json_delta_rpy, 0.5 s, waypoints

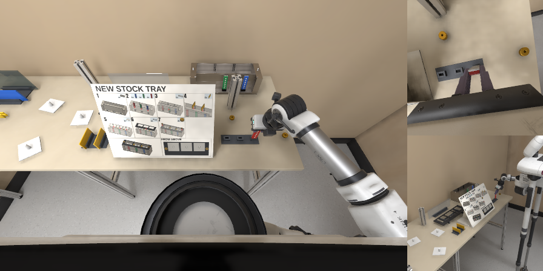R 605 -226 89, 36 1 -93, 1 -100 0, 21. Base. Head 0 57. Camera 240 0 613, 54 0 -84, 0 -100 0

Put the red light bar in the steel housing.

{"arm": {"position": {"x": -0.4, "y": 0.7, "z": 32.4}, "grip": 0.00}, "base": {"forward": -0.2, "left": 0.0, "turn_left": 0.0}}
